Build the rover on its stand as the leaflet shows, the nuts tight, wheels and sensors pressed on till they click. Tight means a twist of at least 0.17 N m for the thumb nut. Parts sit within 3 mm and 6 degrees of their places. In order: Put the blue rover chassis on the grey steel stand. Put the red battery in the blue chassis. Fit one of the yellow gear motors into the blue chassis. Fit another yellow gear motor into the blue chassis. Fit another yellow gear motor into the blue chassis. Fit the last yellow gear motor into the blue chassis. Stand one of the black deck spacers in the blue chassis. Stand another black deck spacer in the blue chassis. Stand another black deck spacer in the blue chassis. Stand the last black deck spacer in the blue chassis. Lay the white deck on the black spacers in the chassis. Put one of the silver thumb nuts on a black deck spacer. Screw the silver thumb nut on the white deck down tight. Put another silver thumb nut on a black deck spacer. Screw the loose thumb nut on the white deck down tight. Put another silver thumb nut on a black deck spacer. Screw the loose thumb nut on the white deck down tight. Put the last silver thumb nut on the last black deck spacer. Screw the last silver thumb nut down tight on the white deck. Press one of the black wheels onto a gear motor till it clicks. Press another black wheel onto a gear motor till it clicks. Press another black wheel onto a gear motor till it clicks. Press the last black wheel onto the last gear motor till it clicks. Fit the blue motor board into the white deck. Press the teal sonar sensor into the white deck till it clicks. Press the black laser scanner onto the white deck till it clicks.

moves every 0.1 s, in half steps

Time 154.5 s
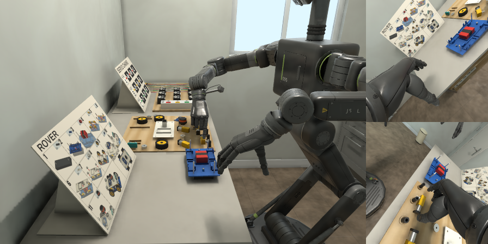C522 R522619526501600500503500400050t515504625i515596627m506544574r490540565l479539559e546565622 L541595409500600500597500477096t515512623i521394624m504394625r487393622l472396602e640542388

R500500503t500498500i500501499r500500501l500500501
Ri500500499m500500501r500500501
R500500503i500498499
Ri499497500
Rt500502500
Rt500510500i500492501m500500498r500500498l500500498
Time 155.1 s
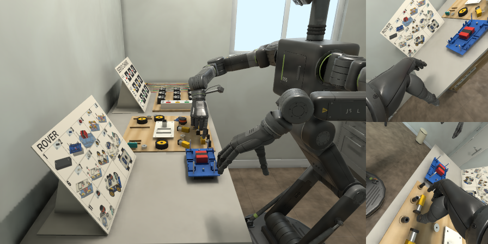C522 R521620526501600500503500400053t515501625i515594626m506544574r490540566l479539560e546565622 L541595409500600500597500477096t515512623i521394624m504394625r487393622l472396602e640542388

R500508500500498500500t500501500i500499500m500499500r500500499l500500499
R500526500t500505500i500494500m500500499r500500498l500500499
R501538502t500501499i500500499m500500501r500500501l500500501
R501536502i500499499
R501524502t500503500i500498500
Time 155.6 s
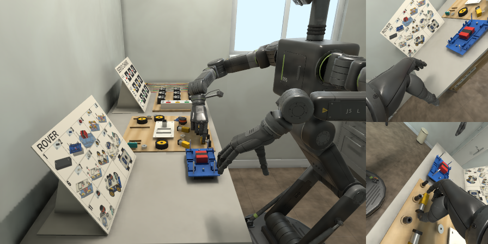C522 R521626526501600500504500400043t515508624i515588625m506544574r490540566l478539559e547568621 L541595409500600500597500477096t515512623i521394624m504394625r487393622l472396602e640542388

Rt500505500i500495500
Ri500495500
Rt500504500i500496500
Rt500502500i500498500
Rt501507500i501493500m500500498r500501498l501500498
Rt501510500i501491500m500500497r500500497
